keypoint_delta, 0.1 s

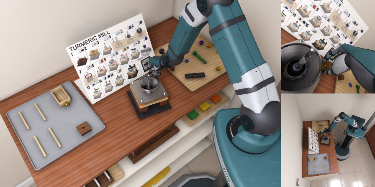R 59 927 849, 0 100 0, -49 0 87, 1, tips 2 36 124, 28 58 126, 7 44 71. Base. Camera 1029, -1 78 62, 100 1 0

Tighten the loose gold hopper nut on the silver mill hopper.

R500500500498500503503500496t510504499i495493497m500500500 B500500500
